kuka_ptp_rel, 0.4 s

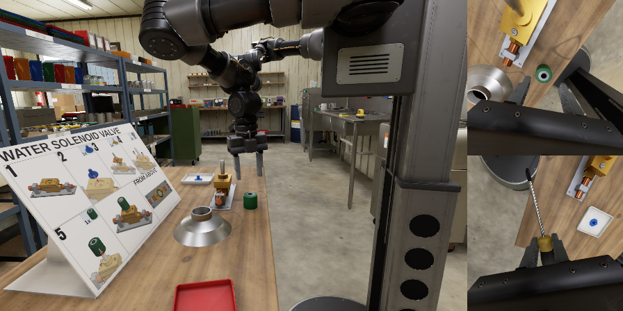R joints 98 36 -113 132 -69 -12 44, 405 -224 180, 8 5 -100, 65 75 9, 26. L joints 88 5 -117 124 -65 -16 148, 327 68 107, -3 -4 -100, -84 -54 5, 56. Torso joints 805. Camera 137 759 336, 32 -92 -23, -95 -32 -3

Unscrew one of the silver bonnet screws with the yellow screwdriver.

R: PTP_REL {A1 0.15, A2 -2.84, A3 0.57, A4 0.66, A5 1.60, A6 -2.40, A7 -18.47}
R: GRIP(0.0)
L: PTP_REL {A1 1.82, A2 11.57, A3 4.82, A4 0.07, A5 8.18, A6 10.00, A7 -34.47}
SET_torso({t1 -1.3})
